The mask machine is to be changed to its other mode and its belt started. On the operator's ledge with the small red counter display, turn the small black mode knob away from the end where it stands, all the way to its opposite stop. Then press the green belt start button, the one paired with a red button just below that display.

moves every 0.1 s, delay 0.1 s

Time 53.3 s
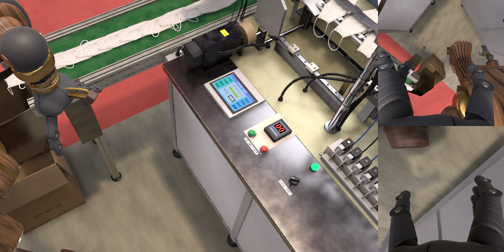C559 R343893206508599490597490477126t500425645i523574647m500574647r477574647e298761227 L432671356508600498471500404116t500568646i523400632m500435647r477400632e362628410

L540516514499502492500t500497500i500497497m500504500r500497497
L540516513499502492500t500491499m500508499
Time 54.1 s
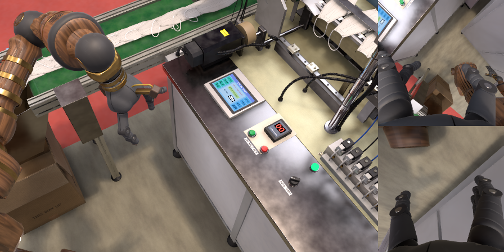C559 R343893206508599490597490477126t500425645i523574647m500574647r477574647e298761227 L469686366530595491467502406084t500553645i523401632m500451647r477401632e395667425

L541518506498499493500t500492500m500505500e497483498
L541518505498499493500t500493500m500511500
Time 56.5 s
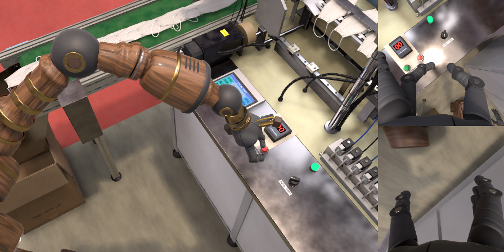C559 R343893206508599490597490477126t500425645i523574647m500574647r477574647e298761227 L545720364549587489479500402024t500522645i523397629m500480647r477397629e439633373

L493494513
L491493517500499501500
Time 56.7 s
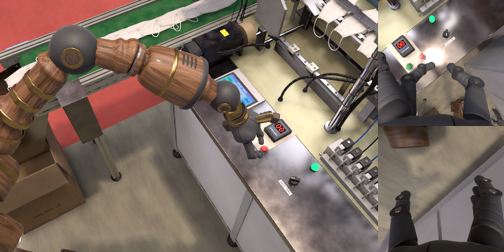C559 R343893206508599490597490477126t500425645i523574647m500574647r477574647e298761227 L544719366549587489479500402024t500522645i523397629m500480647r477397629e438633375

L488493520
L486493522499500501500
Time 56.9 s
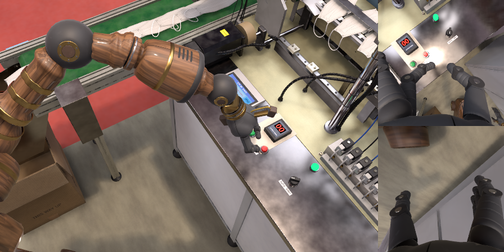C559 R343893206508599490597490477126t500425645i523574647m500574647r477574647e298761227 L541717371548587490480499402024t500522645i523397629m500480647r477397629e434633381

L485493523499500501500
L483495525499499502500
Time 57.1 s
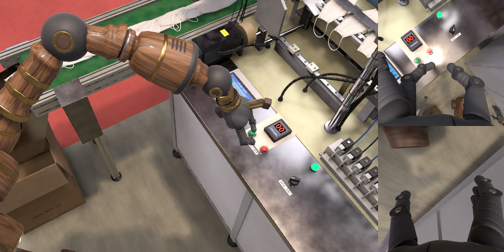C559 R343893206508599490597490477126t500425645i523574647m500574647r477574647e298761227 L538715377548587489480498402024t500522645i523397629m500480647r477397629e430633387

L482496525
L481496524499500501500
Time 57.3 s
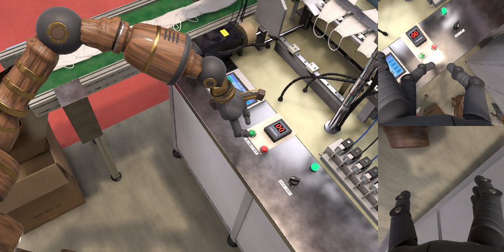C559 R343893206508599490597490477126t500425645i523574647m500574647r477574647e298761227 L535715381547588488480497402024t500522645i523397629m500480647r477397629e428634390

L479498523499501501500
L479500522499501501500
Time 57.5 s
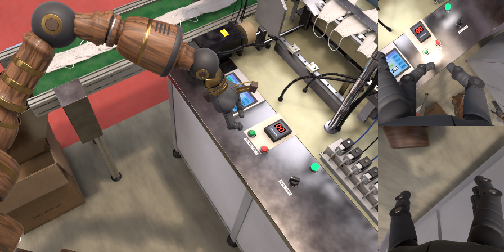C559 R343893206508599490597490477126t500425645i523574647m500574647r477574647e298761227 L530714386547588487480496402024t500522645i523397629m500480647r477397629e423636397

L480503520499501501500
L482504517499501501500
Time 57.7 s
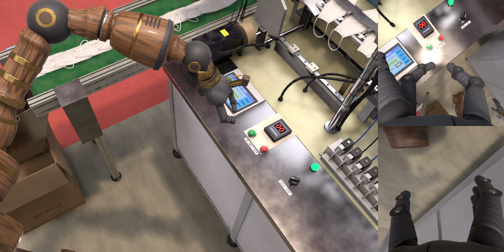C559 R343893206508599490597490477126t500425645i523574647m500574647r477574647e298761227 L525715392546588486479495402024t500522645i523397629m500480647r477397629e415643408

L483506513499502501500
L485507509499502500500
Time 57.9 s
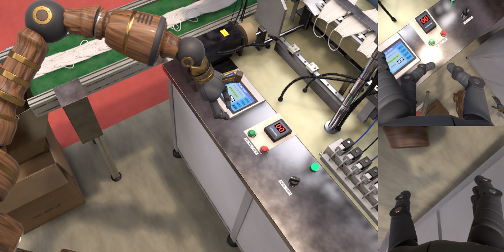C559 R343893206508599490597490477126t500425645i523574647m500574647r477574647e298761227 L521716395545588484478494403024t500522645i523397629m500480647r477397629e411649413

L487508506499502499500
L490508503500502498500
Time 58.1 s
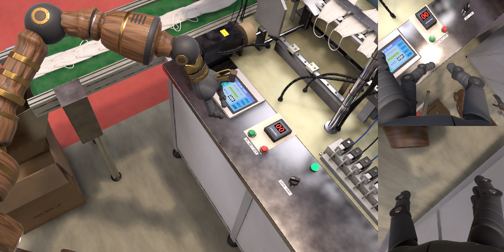C559 R343893206508599490597490477126t500425645i523574647m500574647r477574647e298761227 L518718397546587483476493403024t500522645i523397629m500480647r477397629e407656418

L493507500500502498500
L495506496500502498500
